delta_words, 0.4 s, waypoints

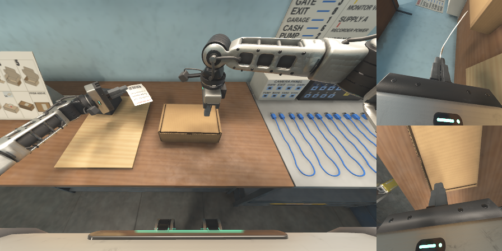R 69 342 329, 0 100 0, 3 0 100, 0. L -266 330 452, 79 0 62, 0 100 0, 0. Base. Head 0 52. Camera 495, 0 79 62, 100 0 0

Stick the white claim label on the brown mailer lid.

R right 0 open 1 L right 145 down 12 near 21 cw 26
